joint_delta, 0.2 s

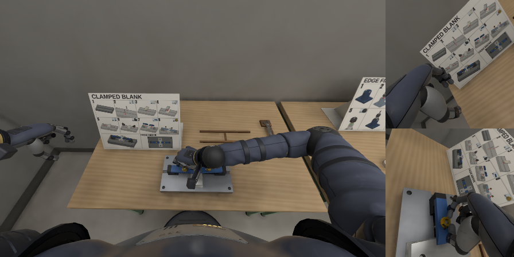R joints 61 30 -101 121 27 -54 51, 354 30 85, -1 2 -100, 55 83 1, 0, tips 11 36 106, 24 57 108, 7 44 72, -10 41 63, -22 41 57. L joints 99 116 -99 132 82 -55 8, 351 429 272, 0 0 -100, -98 18 0, 49, tips 15 -15 124, 24 -78 125, 6 -79 125, -10 -40 66, -21 -39 60. Torso joints 838. Base. Camera 124 -1 680, 59 -1 -80, -1 -100 0

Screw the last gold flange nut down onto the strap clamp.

R499499500502498498501500t506502498i496498498m500500500r500500500l500500500 L500502500500501500498501t500500500i500500500m500500500r500500499l500500500 B500500500
